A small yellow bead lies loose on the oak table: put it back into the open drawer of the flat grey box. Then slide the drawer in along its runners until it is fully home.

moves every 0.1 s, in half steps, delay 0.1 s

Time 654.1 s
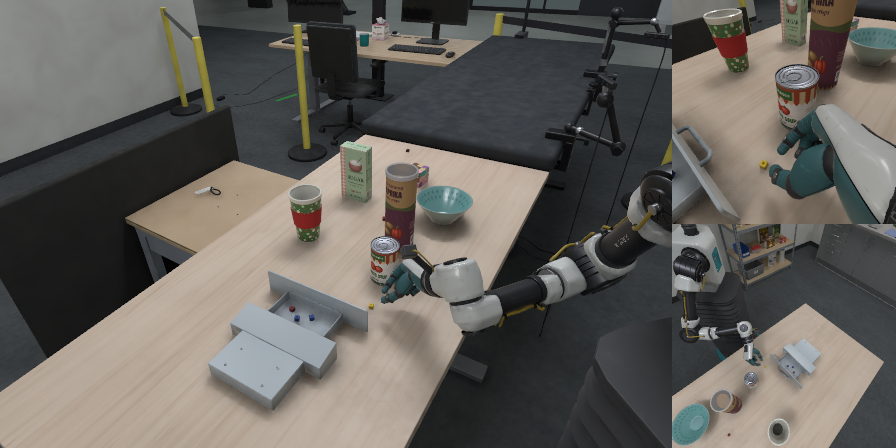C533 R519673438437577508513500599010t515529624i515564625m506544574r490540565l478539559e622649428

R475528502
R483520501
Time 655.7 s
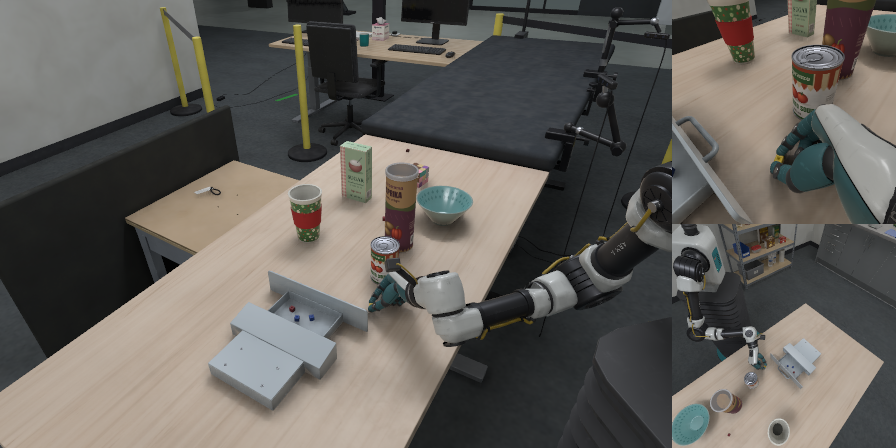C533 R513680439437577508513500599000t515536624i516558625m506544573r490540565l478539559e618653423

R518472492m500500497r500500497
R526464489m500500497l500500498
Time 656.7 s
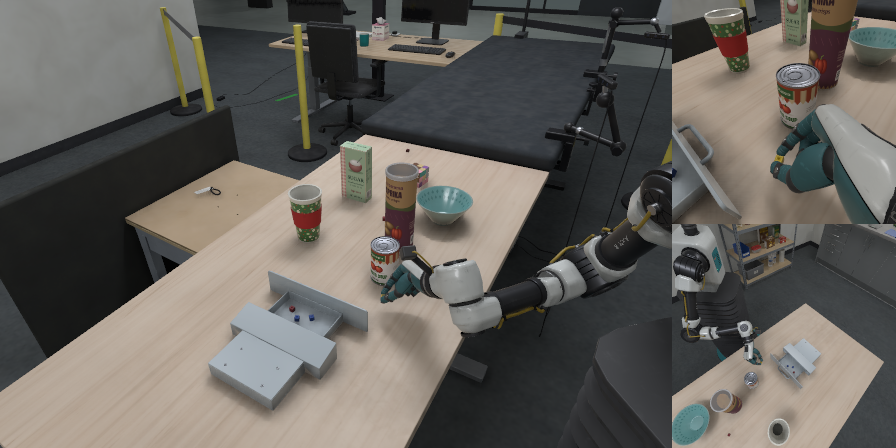C533 R519672437437577508513500599000t515536624i516559625m507544567r490541559l478540554e623650427

R488462492503490497500
R467456490506480495500
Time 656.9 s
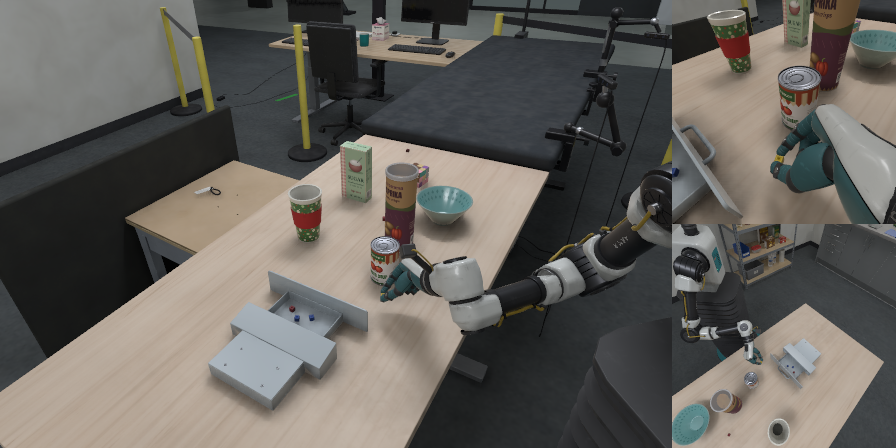C533 R519670437438578507511500599000t515536624i516559625m507544567r490541559l478540554e622649428

R448460486510468493500
R434466484513458490500
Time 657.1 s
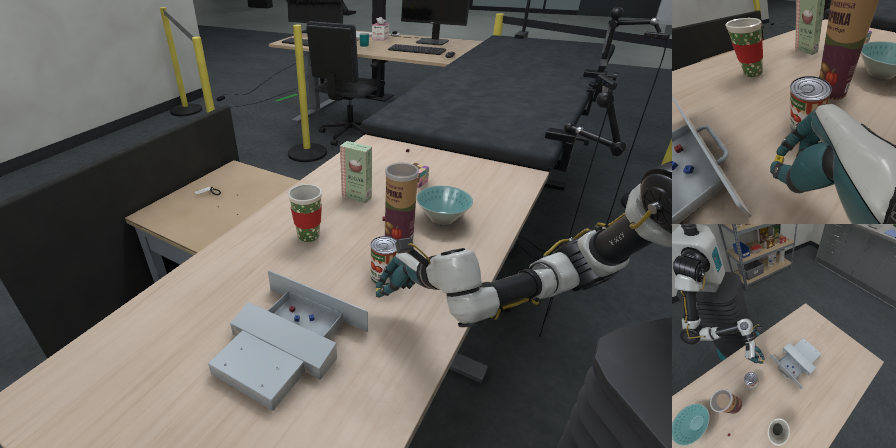C533 R515666436439579504502497600000t515536624i516559625m507544567r490541559l478540554e619648430

R428470482515450489500
R428476480515448489500
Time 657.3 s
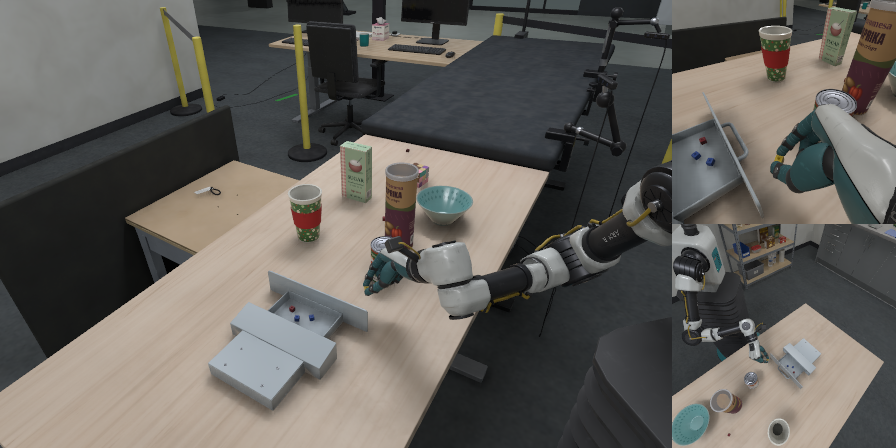C533 R508663434442581498486492599000t515536624i516559625m507544567r490541559l478540554e615647432

R429482479514448487500t501506498i501494498
R429490477512448488500t501507498i501493498m500500498r499501499l500501499
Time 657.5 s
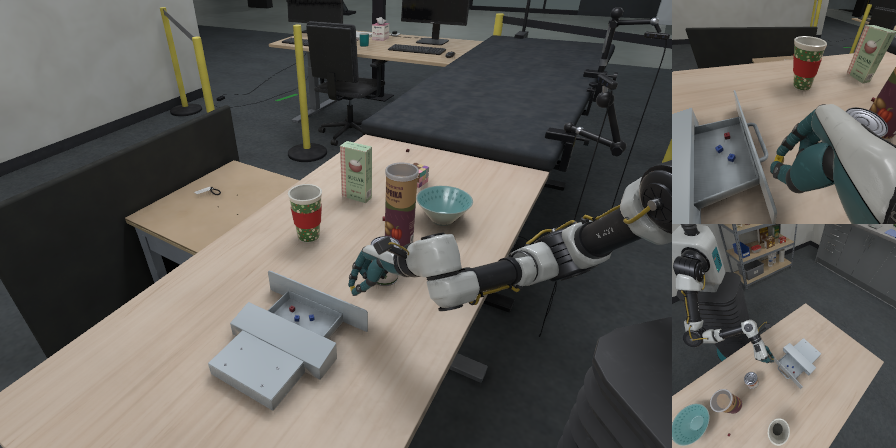C533 R501661432446584492467488594000t515536624i516559625m507544567r490541559l478540554e611645434

R430494476512450488500t501508497i501492497r499501498l500501498
R436500478514454487500t501509497i502491497m500500497
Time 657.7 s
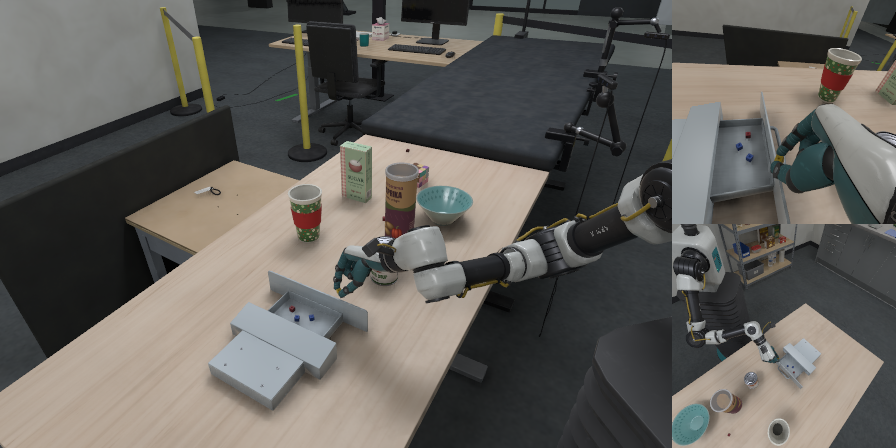C533 R493660429453587486450486585000t516536624i516558625m507544566r490542559l478541553e606644435

R440502483514458487500t501510497i502490497m500501498r500501498l500501498
R447506484512462488500m500501498
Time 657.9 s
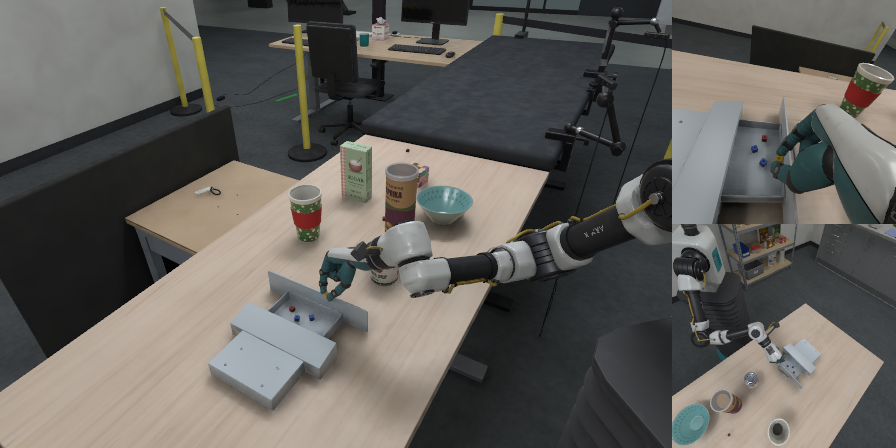C533 R487661427460590484436485575000t516537624i516558625m507544564r490542557l478541552e600644433

R451506483512466488500
R458510479511470491500r500501499
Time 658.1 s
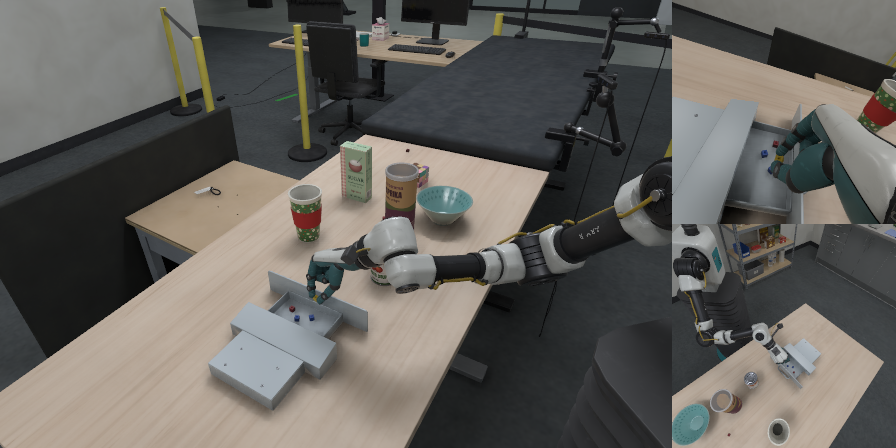C533 R482662426466592482426485565000t516537624i516558625m507545563r490543557l478542551e595645430

R463514481509472491500
R471528484508478494500t501508498i501492497
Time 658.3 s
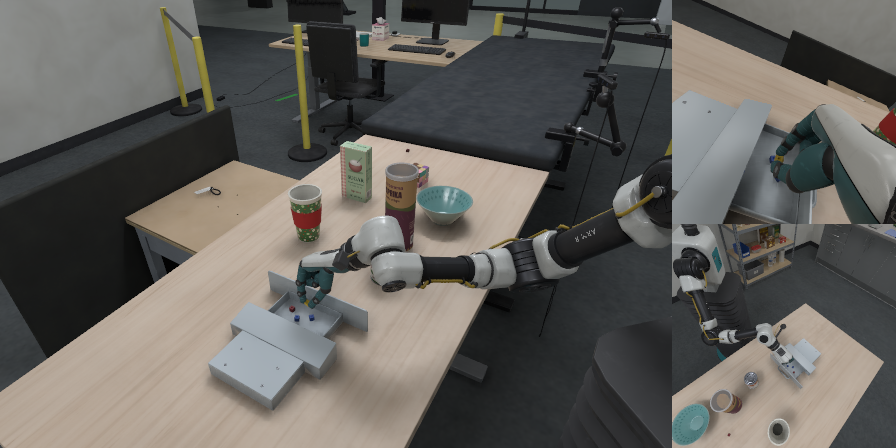C533 R477663424471594483419486556000t516537624i516558625m507545563r490543556l478542551e590645426

R479540487505484496500t501507498i501493497
R490546491503490497500t501508497i501492497
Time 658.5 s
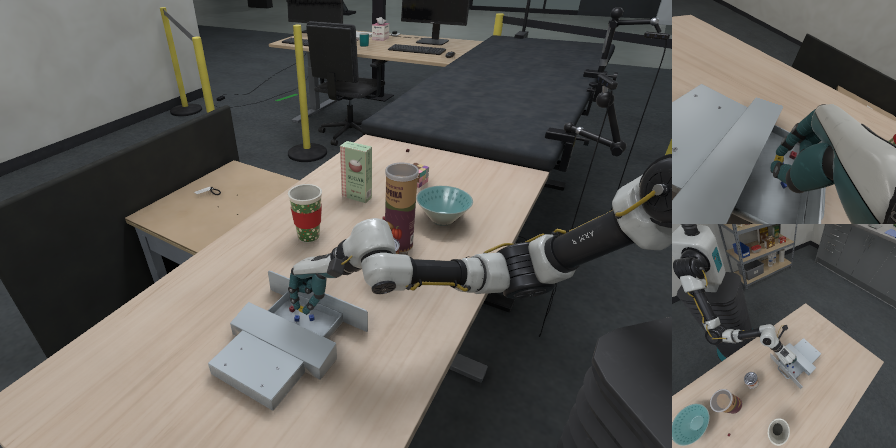C533 R474667422475595483414486550000t516537624i516558625m507545563r490543556l478542551e586646423

R498540495t501505498i500496498
R503534497t501503499i500497499m500499502r500499501l501499501
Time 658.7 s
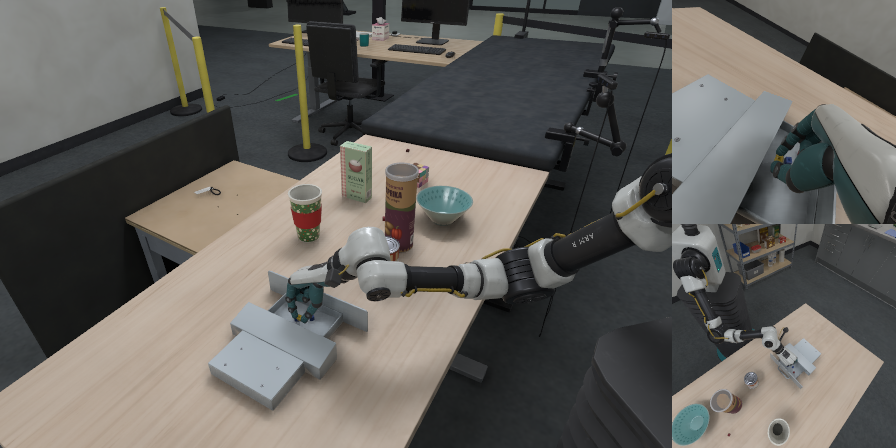C533 R473672422477596483412487547000t516537624i516558625m507545563r490543556l478542551e585647420

R504526498r500499502l501499502
R504514498m500499503r500499503
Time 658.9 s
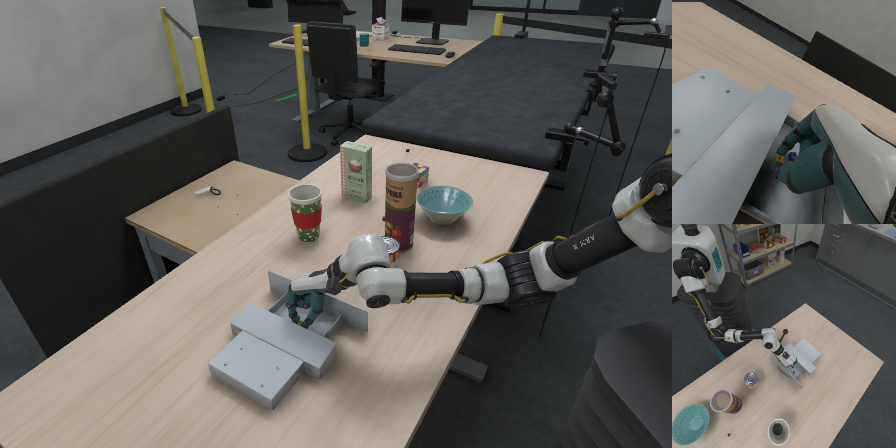C533 R474676422477596483412487547000t516536624i516559625m507544564r490543556l478541551e586648419

R502506499t500503499i500497499m500500501r500500501
Rt500501500i500499500m500500499r500500499l500500499
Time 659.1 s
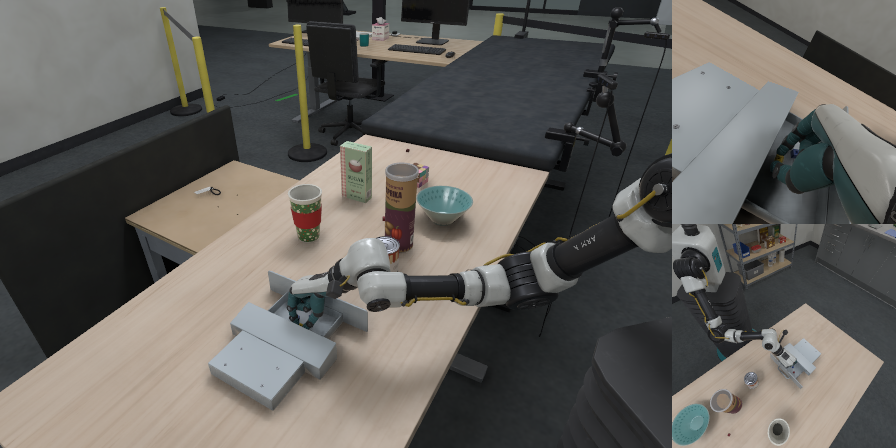C533 R474677422476596483413487547000t516536624i516559625m507544565r490542558l479541553e586648418

R502498499t500499500i500501500
Rt500497500i500503500
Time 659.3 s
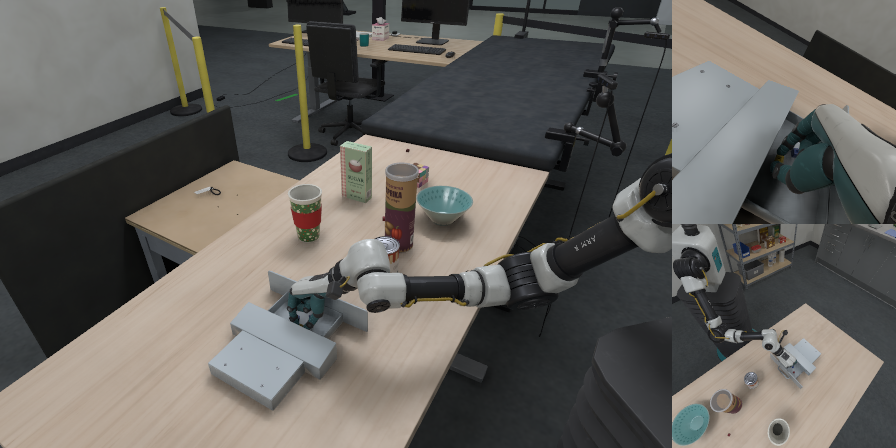C533 R474678422476596483413487547001t516536624i516559625m507544565r490542558l478541552e586648418

Rt500495500i500505500
hold
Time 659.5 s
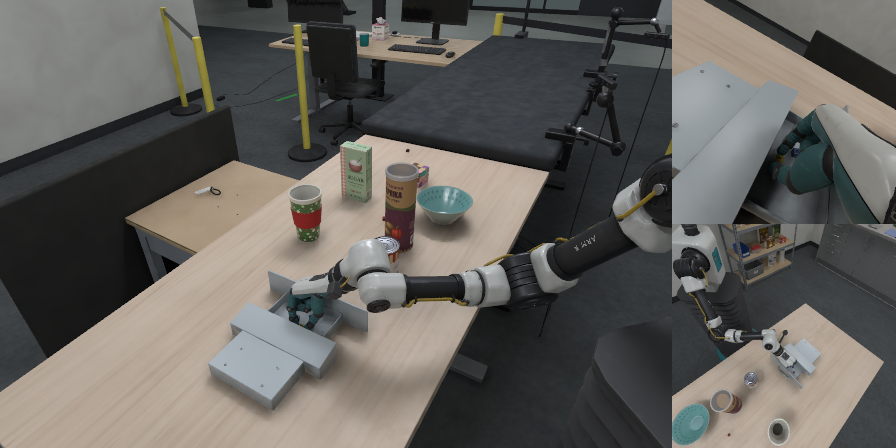C533 R474678422476596483413487547003t516534624i516561625m507544564r490542557l478541552e586648418

Rt500496500m500500504r500500502l500499503
Rt499497500i499501500
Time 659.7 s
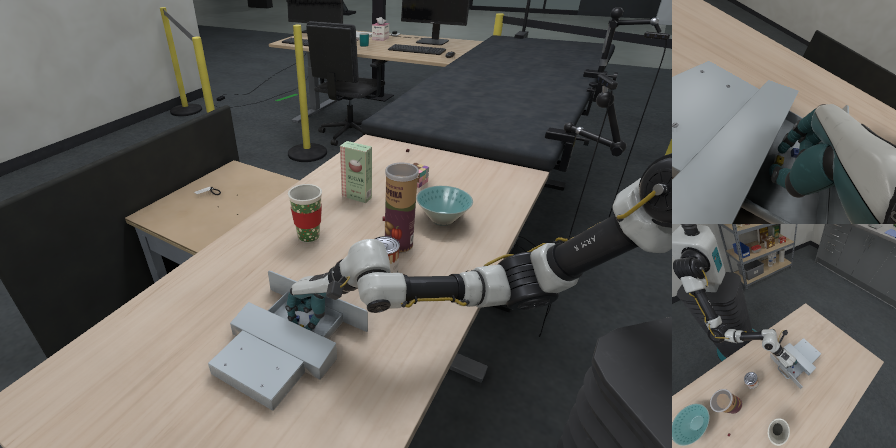C533 R474678422476596483413487547008t516531624i516564625m507544564r490542557l478541552e586648418

Ri499501500r500498506
Rt500498500m500498504r500499504l501498503
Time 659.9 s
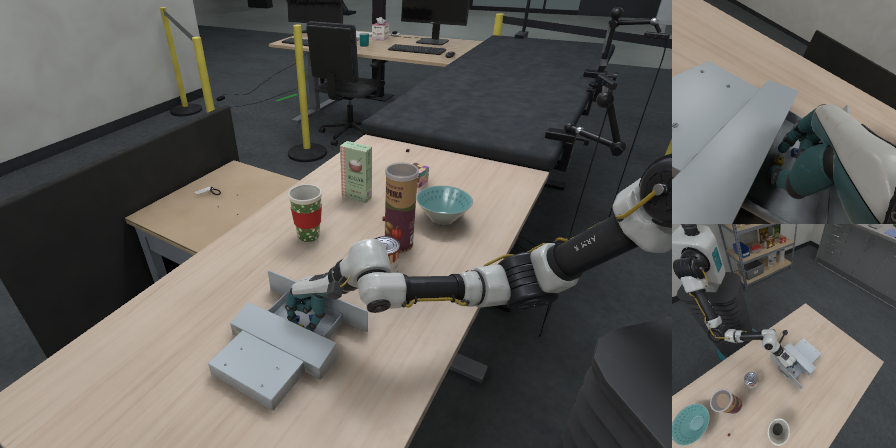C533 R474678422476596483413487547010t515530624i515565625m507544567r490542559l478540554e586648418

Rm500498504r500500504l501498503
Rr500500502l501499503
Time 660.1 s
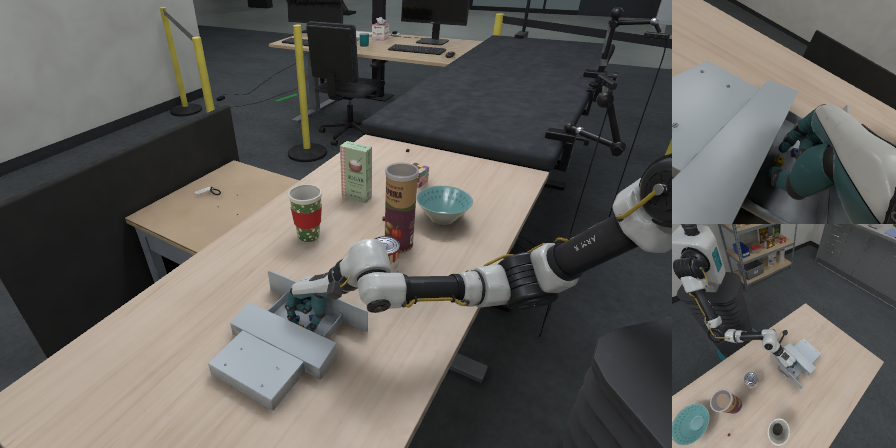C533 R474678422476596483413487547010t515529624i515565625m507543569r490541562l478539556e586648418

Rm499500502r500500502
Rm499501502r500500502l500500501
Rr500500502l500500501
Rl500500501
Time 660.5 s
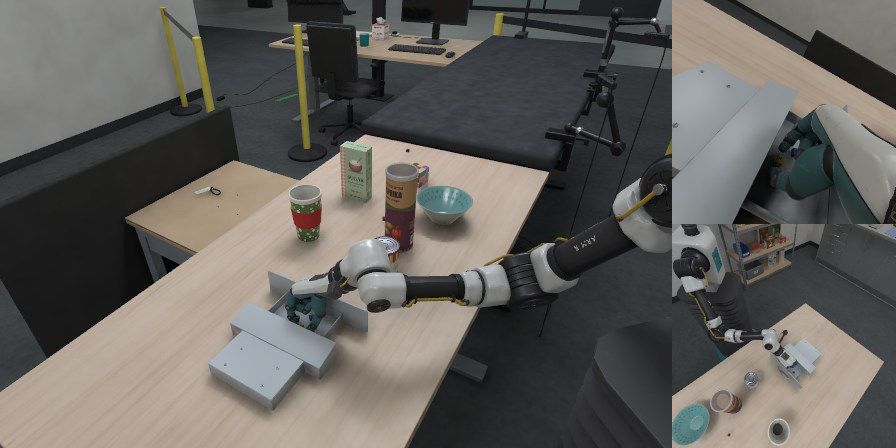C533 R474678422476596483413487547011t515528624i515566625m506542572r490541565l479538558e586648418

R504496498m500501501r500499501
Rm500501501l500501501
hold
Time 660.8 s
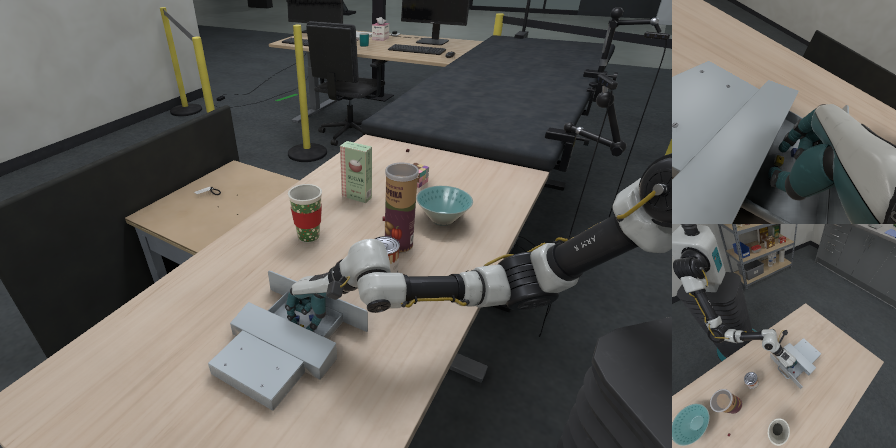C533 R474678422476596483413487547011t515528624i515566625m506542573r490541566l479538559e587648418

Rm500501501
hold
R502490499
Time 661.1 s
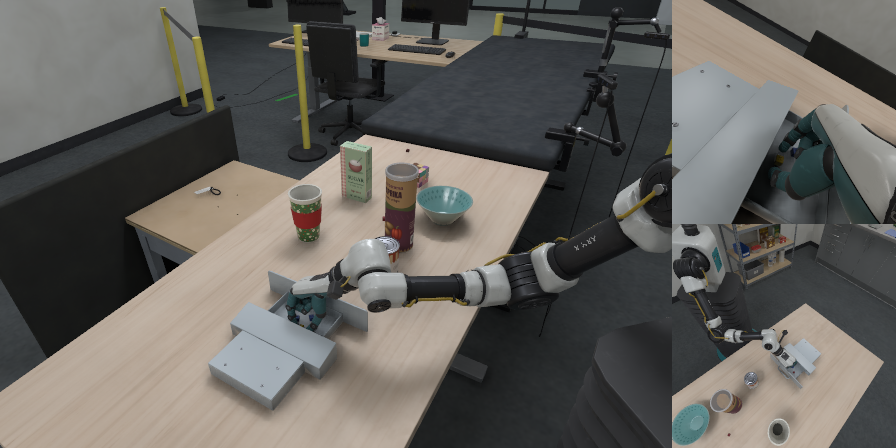C533 R474678422476596483413487547011t515528624i515566625m506543574r490540566l478539560e587648418

R500478500
R501460502
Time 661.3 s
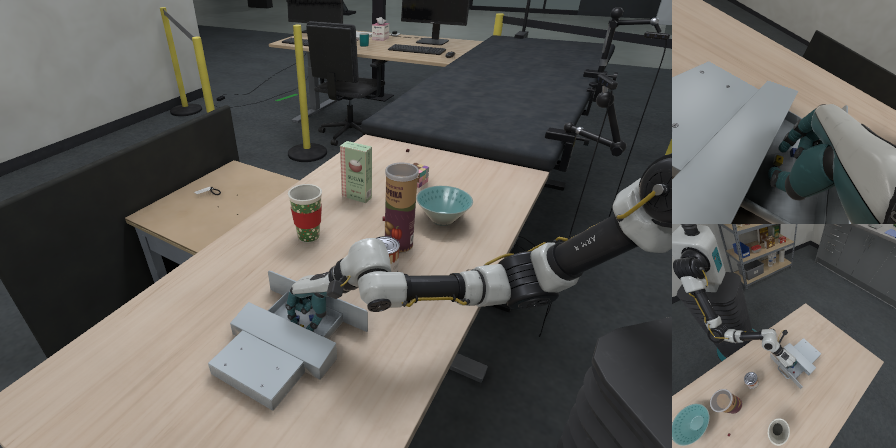C533 R474677422476596483413487547012t515528624i515566625m506544574r490540566l478539560e587648419

R502446504499502503500
R506444508498504505500
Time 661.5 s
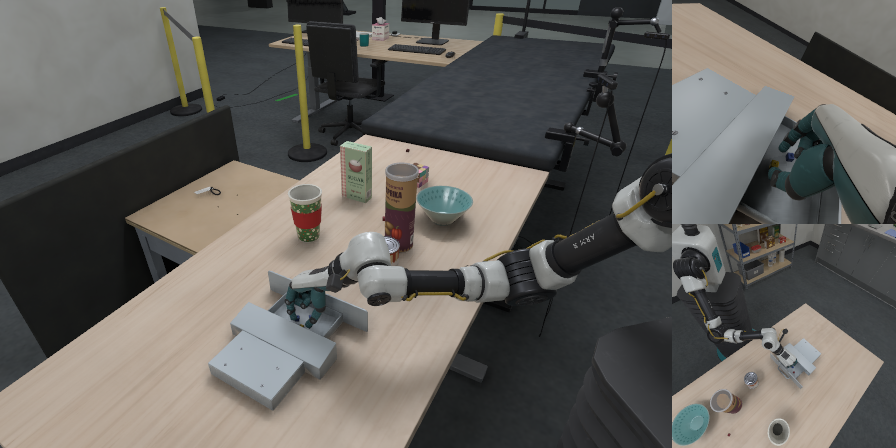C533 R474673422476596483413486547012t515528624i515566625m506544574r490540566l478539560e586647420

R510450517496508506500
R516464530491512510500t500504500i501495500
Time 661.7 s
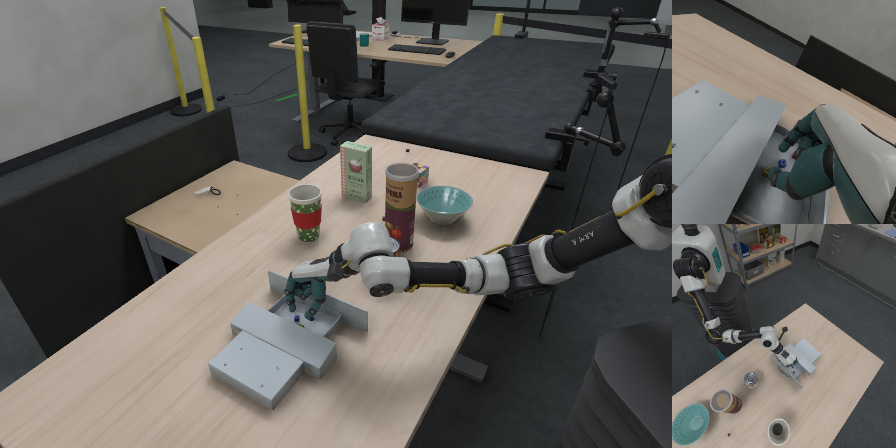C533 R474667424474595483414485549012t515528624i515566625m506544574r490540566l478539560e586646423

R518476540489516514500
R521486548486518517500
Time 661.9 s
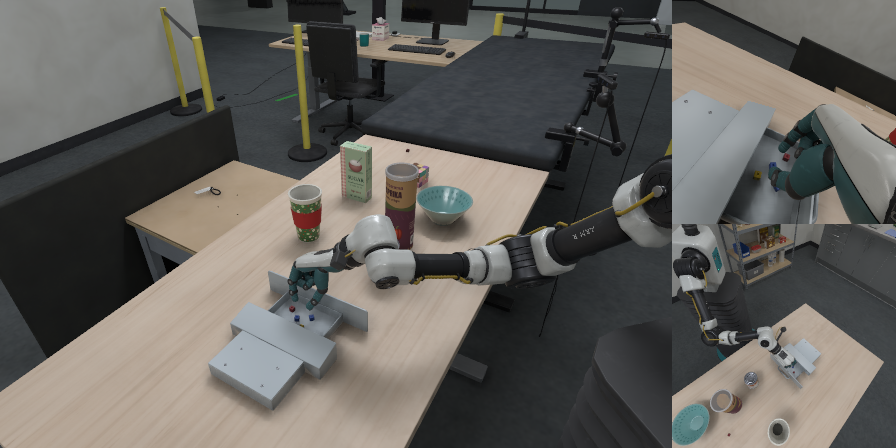C533 R476664427469593481417483554009t515530624i516564625m506544574r490540566l478539560e588644428

R525488550484520518500t500503500i500495500
R526492550483522516500t500503500i500496500
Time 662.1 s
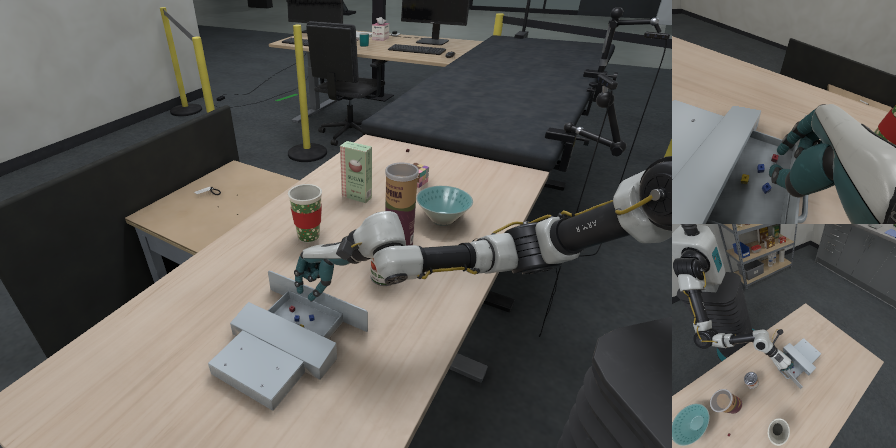C533 R477663433462590478422481560006t515532624i516561625m506544574r490540566l478539560e593641434

R528498549486522513500
R527504545490520511500t499503500i500498500
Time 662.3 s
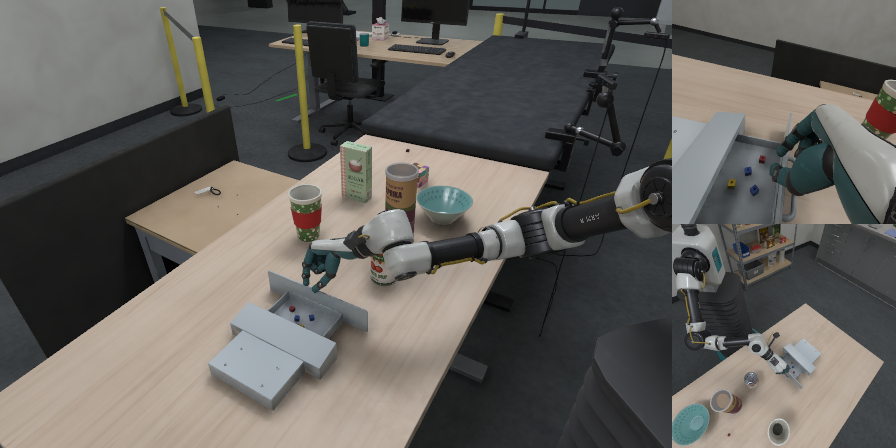C533 R480662438455586476429481568002t516534624i516558626m506544574r490540566l478539560e598636441

R525510537491516509500t500502499i501497499
R521520528490514507500t500506498i501492497m500500498r500500498l501500498
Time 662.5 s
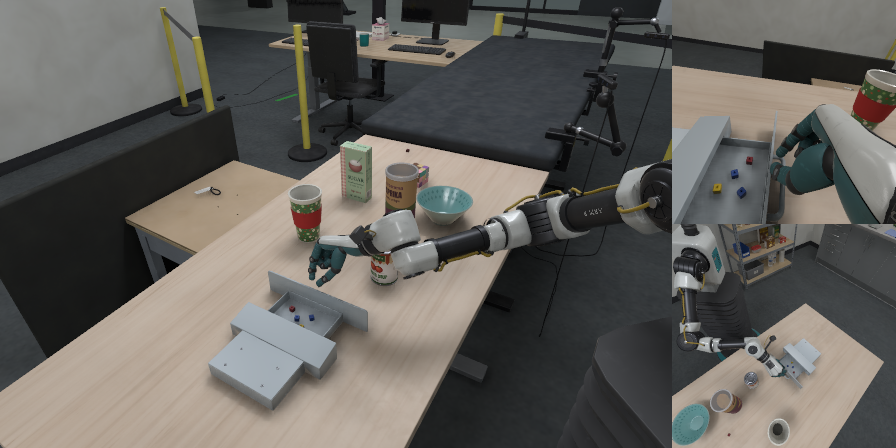C533 R482663443450584477434481573000t515535624i516557626m506544574r490540566l478539560e602632446

R515530519492510506500t500501500i500498500m500500501r500501500l501500500
R509534509495508504500t500503499i500496499m500500499r500500499l500500499
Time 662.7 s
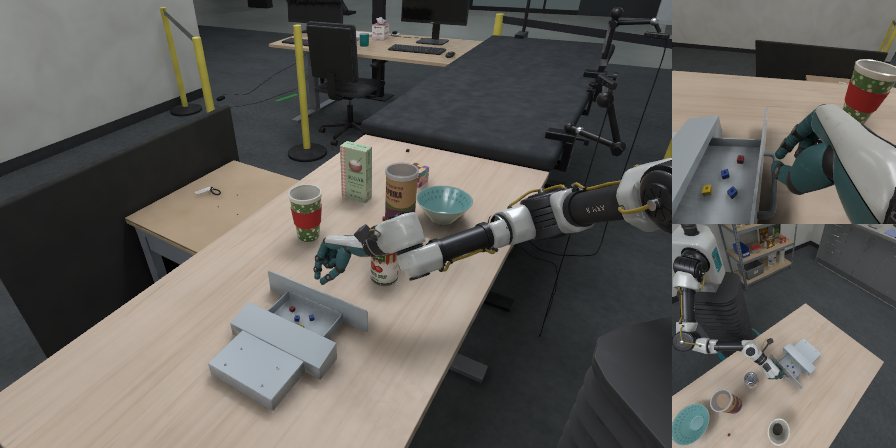C533 R484666446447581476438482576000t515538623i517553624m506544573r490540565l479539559e605630449

R504530498t501506498i501495498m500500497r500500497l500500498
R500518491t500499501i500504501m500500501r500500501l500500501
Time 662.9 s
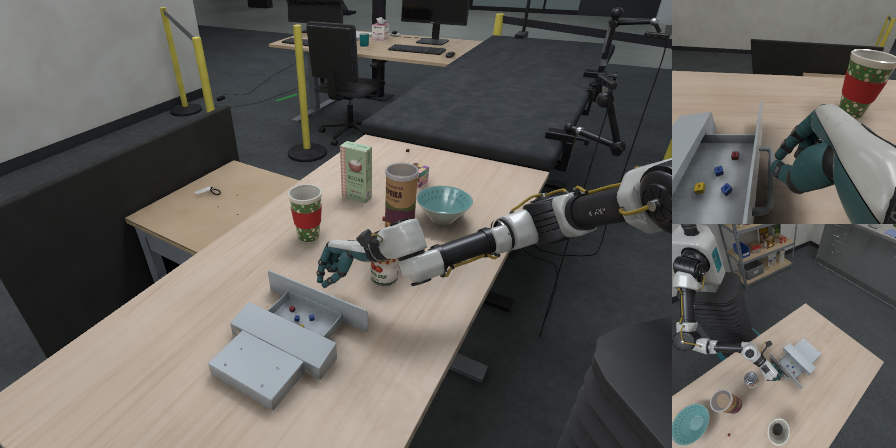C533 R485670447446580476440483578000t515538623i517552624m506544573r490540565l479539559e606632447

R499508494t500499501i500501501m500500501r500500501l500500501
Rt500503499i500497499m500500499r500501500l500500499
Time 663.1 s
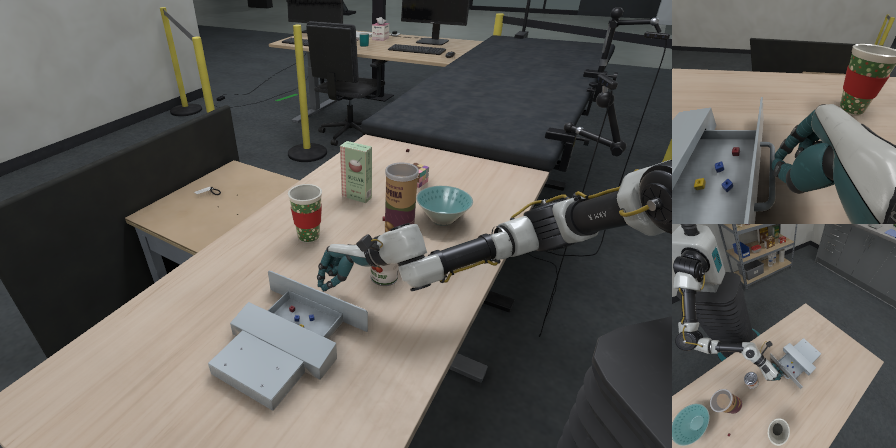C533 R485671446446580476440483578000t515539623i517553624m506544573r490540565l479539558e607634445

Rt500499501i499502501m500500501r500500501l500500501
R501496497i499504501
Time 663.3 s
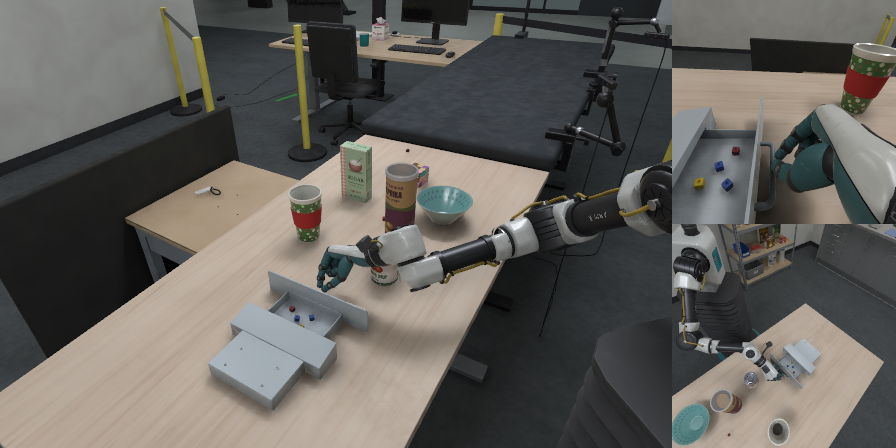C533 R485672446446580476440483578000t515539623i517552624m506544572r490541565l479539558e607635445

R499496492m500500502
R493496484
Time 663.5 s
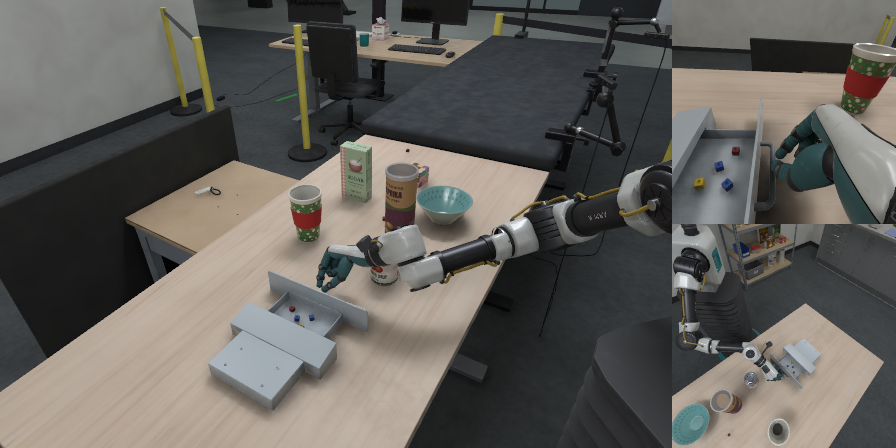C533 R485672446446581476440483578000t515537624i516556626m506544574r490540566l479539560e607635445

R488496477
R484496474
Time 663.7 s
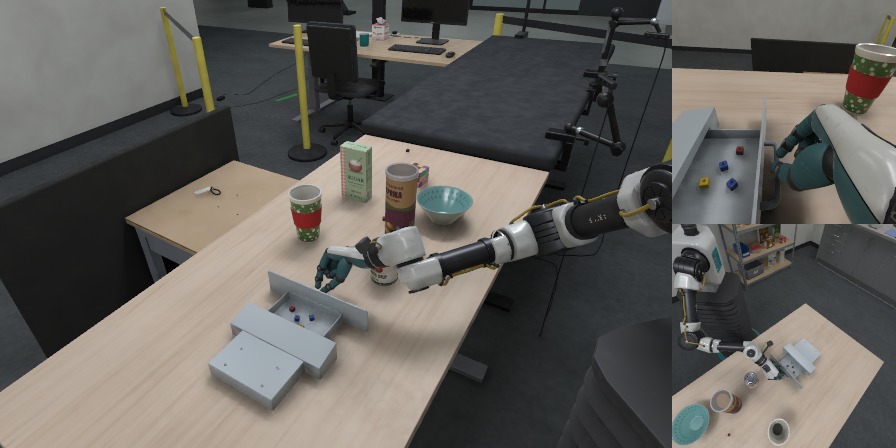C533 R484671444446580476440483578000t515537624i516557626m506544574r490540566l479539560e606636443

R480496470
R478496460
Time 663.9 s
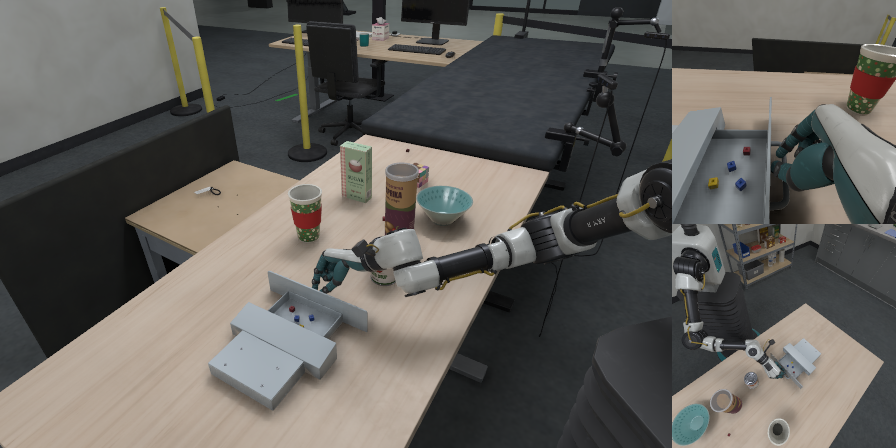C533 R482671441446581476440483578000t515537624i516557626m506544574r490540566l479539560e604639440

R474496450
R469498444
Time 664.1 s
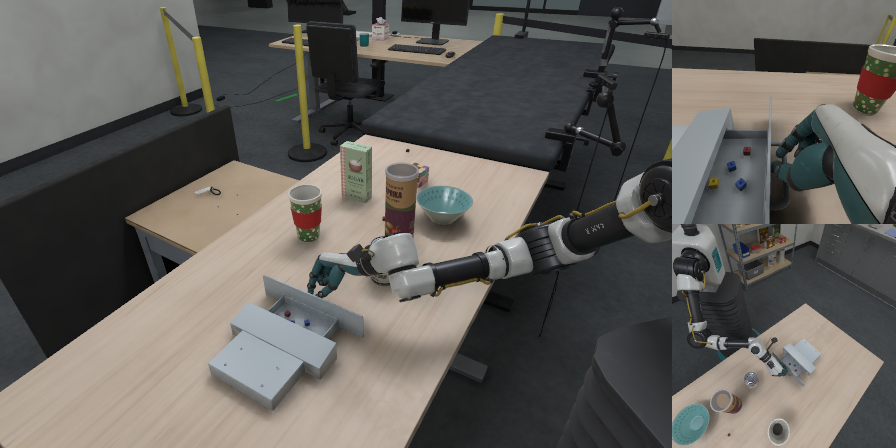C533 R480671437446581476440483578000t515537624i516557626m506544574r490540566l479539560e602642436

R468498447t500499500
R468498453
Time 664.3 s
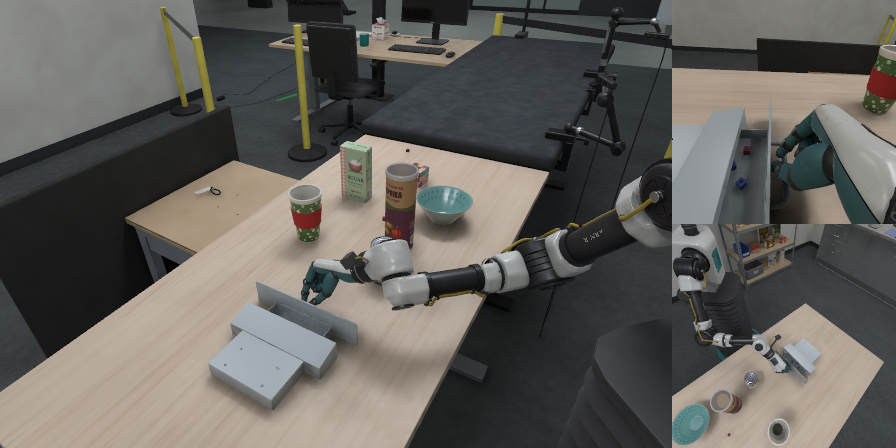C533 R476671432446581476440483578000t515537624i516557626m506544574r490540566l479539560e598647429

R474498461
R481498467t501499500
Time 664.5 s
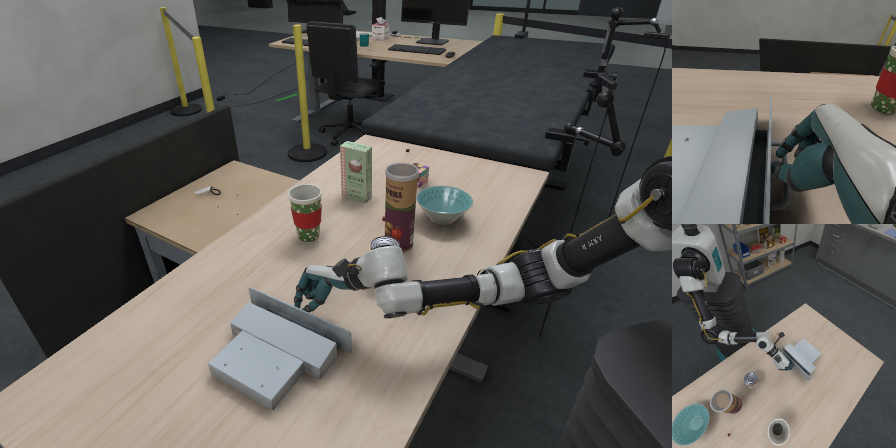C533 R473671427446581476440483578000t514537624i516557626m506544574r490540566l479539560e595649422

R486496473
R489494481
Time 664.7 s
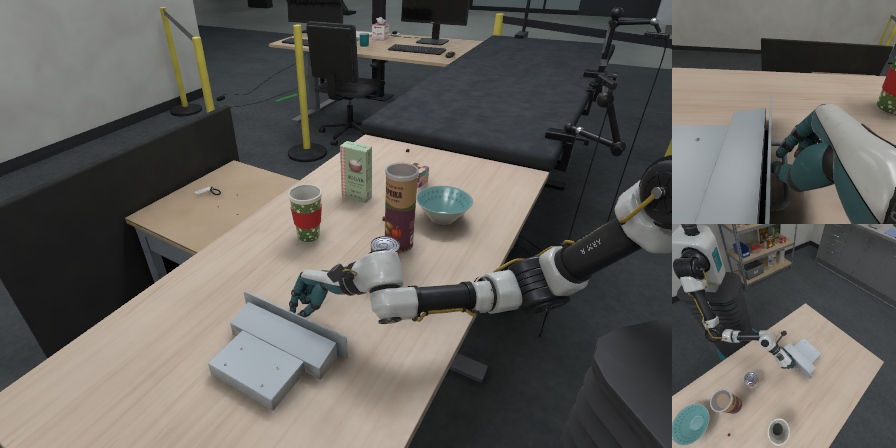C533 R471672424446581476440483578000t514537624i516557626m506544574r490540566l479539560e592651418

R495494489
hold
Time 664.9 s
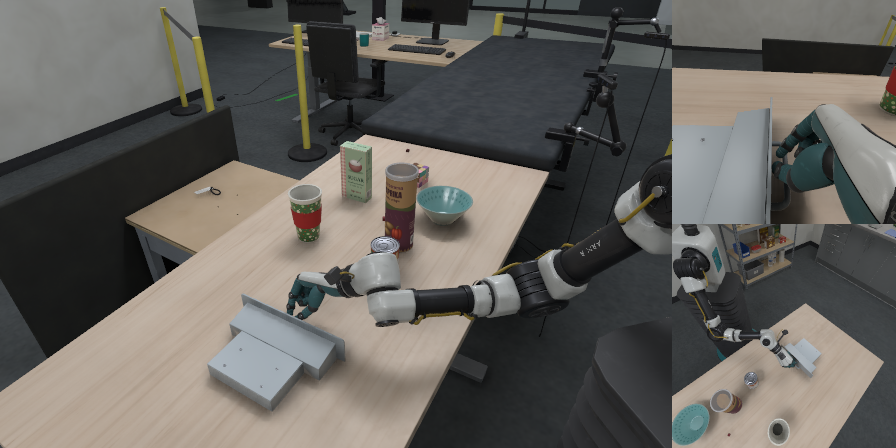C533 R470671423446581476440483578000t514537624i516557626m506544574r490540566l479539560e591651416

R500496496t503499501
hold
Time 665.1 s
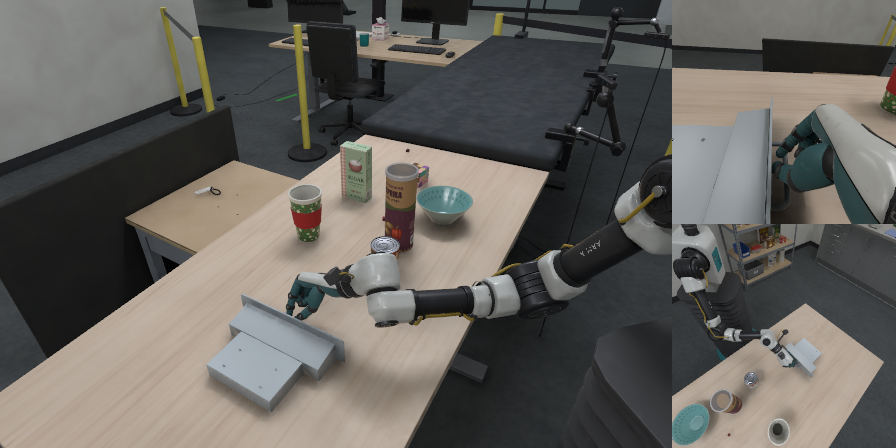C533 R470671422446581476440483578000t514537624i516557626m506544574r490540566l479539560e590652415

hold
hold
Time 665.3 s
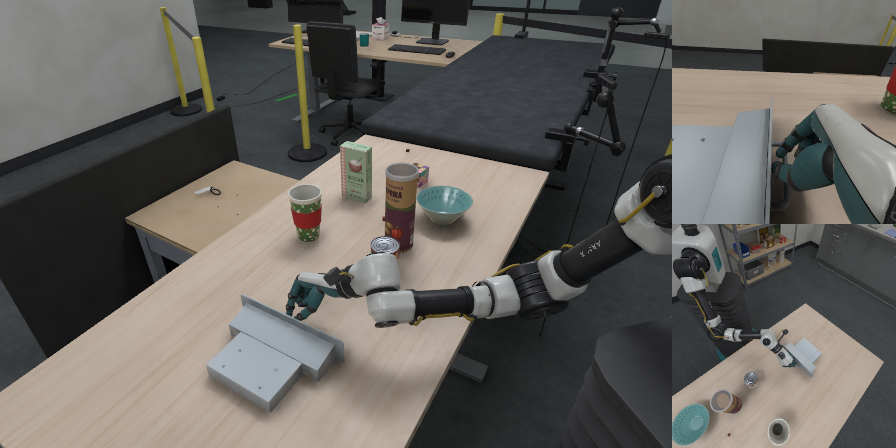C533 R470671422446581476440483578000t514537625i516557626m506544574r490540566l479539560e590652415

Rt503499500
R503492503
R511484515
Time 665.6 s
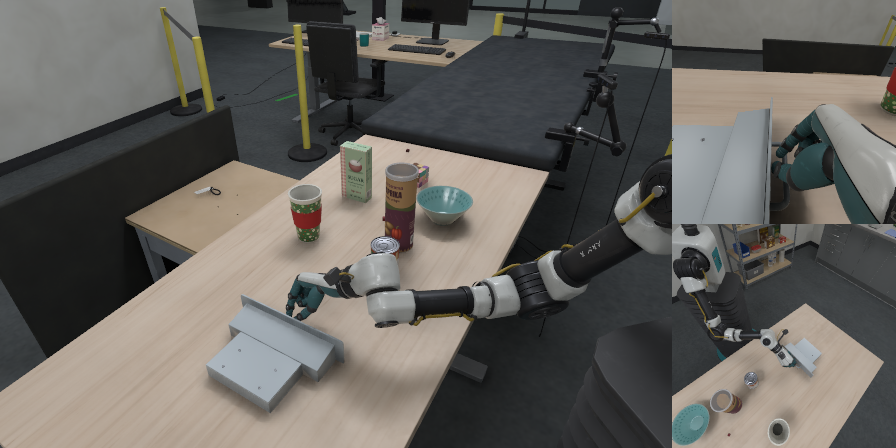C533 R470671422446581476440483578000t514537624i516557626m506544574r490540566l479539560e590652415

R518468527t502488500i499510500
R525448537t499488500i499512500
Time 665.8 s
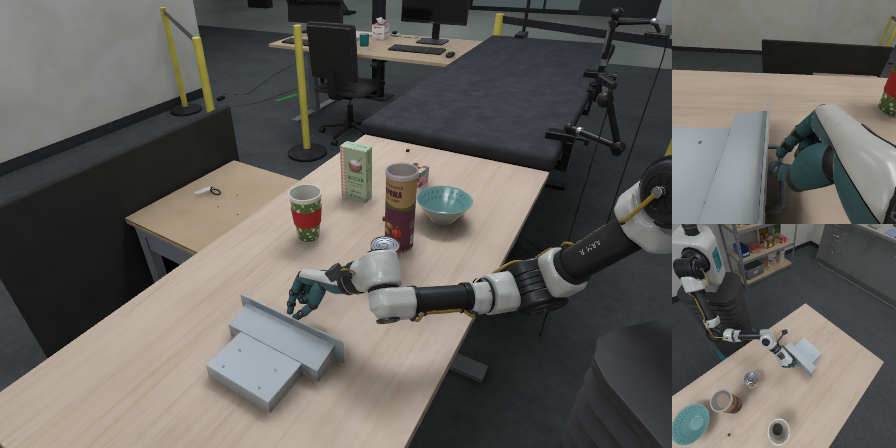C533 R471669424446580476440483578000t517536625i516557626m506544574r490540566l479539560e591651417

R526430539t498492500i499509500
R527418536t498486500i500516500
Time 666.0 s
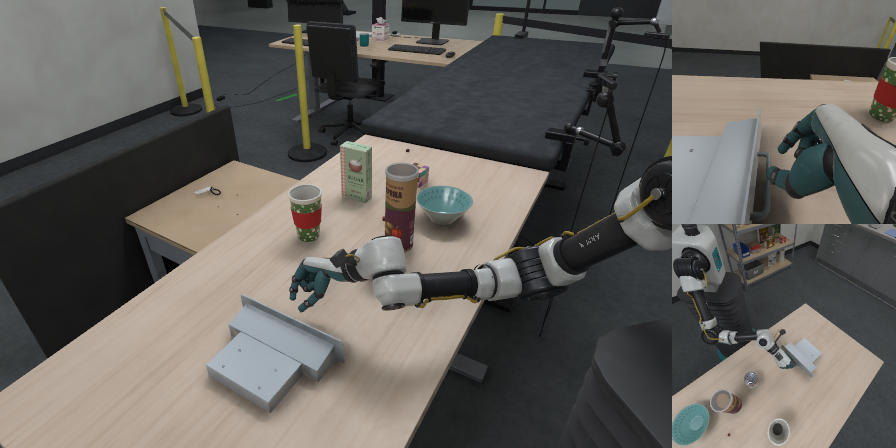C533 R473664428445580476440483578013t517527625i515566626m506544574r490540566l479539560e593648424

R525416532t499494500i500507500
R519428524t500483500i500517500
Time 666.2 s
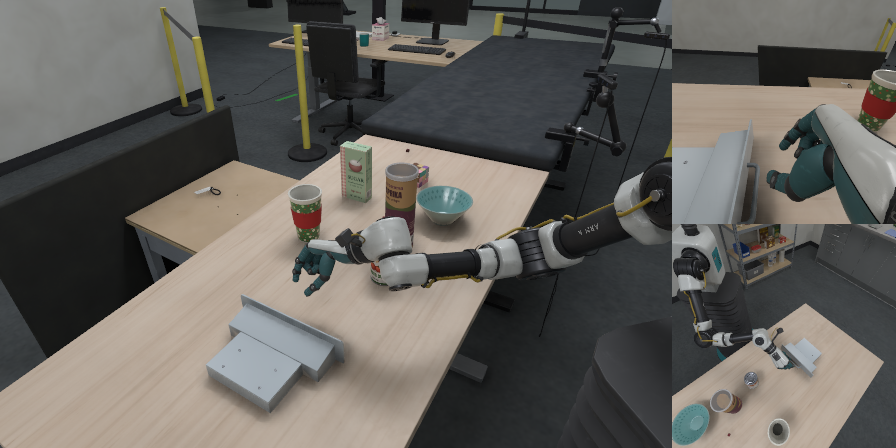C533 R476655432445580476440482578022t515521625i515573626m506544574r490540566l479539560e595643432

R513442518t500496500i500503500
R508458512t500486500i500513500
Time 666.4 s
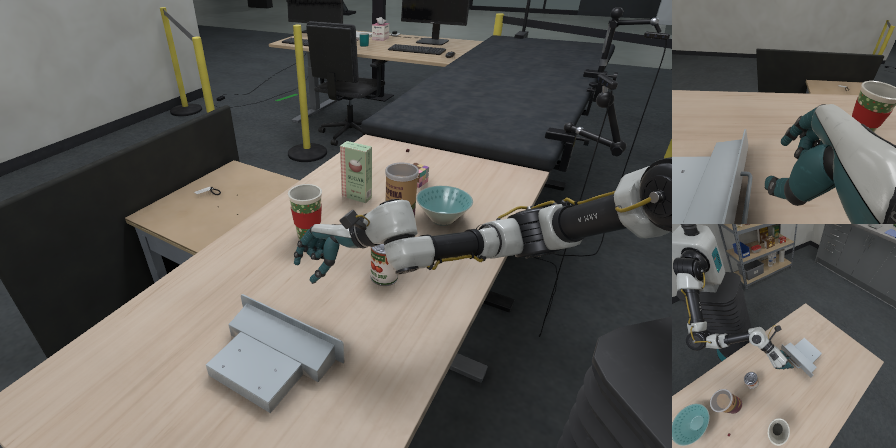C533 R478648435445580476440483578032t515514625i515580626m506544574r490540566l479539560e596636441

R505472506t500480499i500520499
R503486503t500476498i500523498
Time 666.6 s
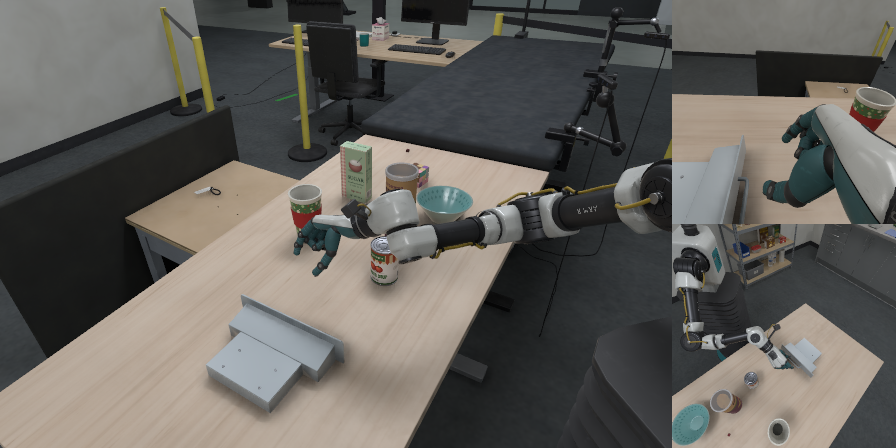C533 R478645436446580476440483578040t515509625i515584626m506544574r490540566l479539560e597630446

Ri500516497
R501496497
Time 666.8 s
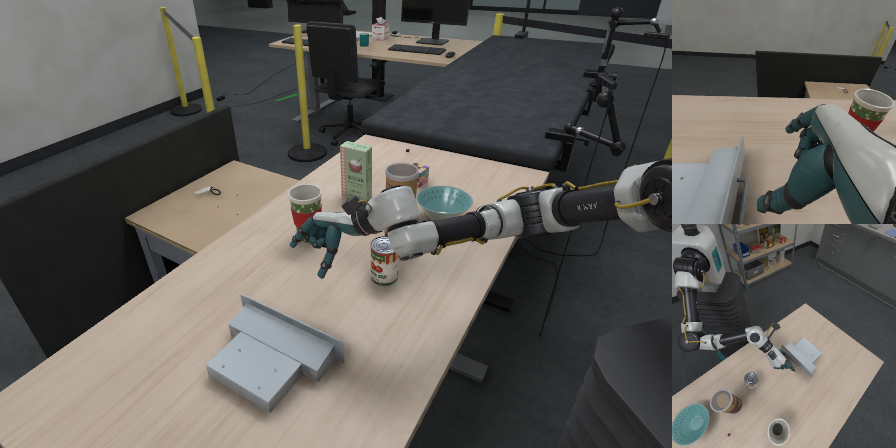C533 R479644437446581476440483578065t515493624i515601625m506544574r490540566l479539560e597628448

hold
Rt500499500
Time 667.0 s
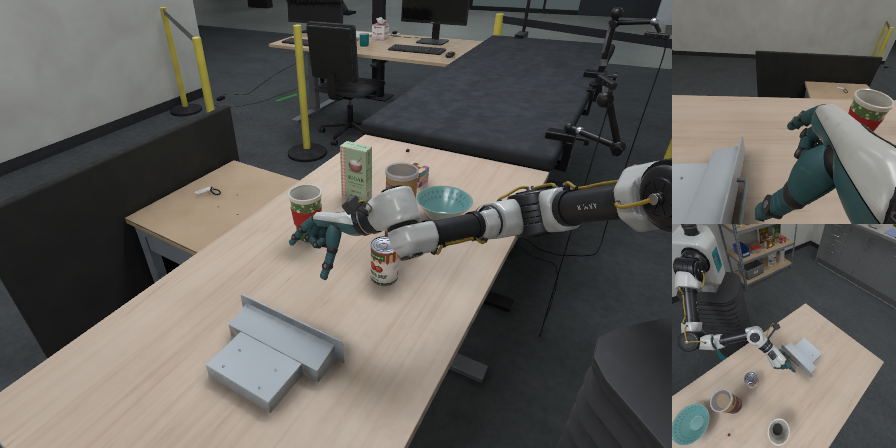C533 R479644437446581476440483578071t515488623i515605623m506544574r490540566l479539560e597628448

hold
hold
hold
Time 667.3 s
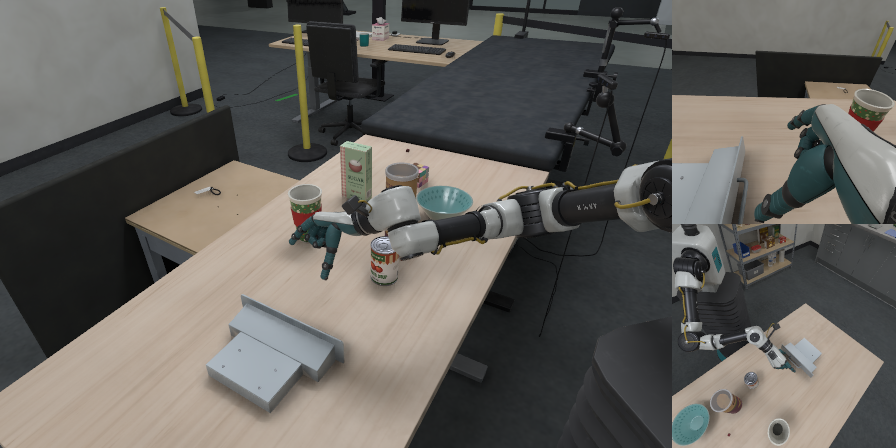C533 R479644437446581476440483578072t515488623i515605623m506544574r490540566l479539560e597628448

hold
hold
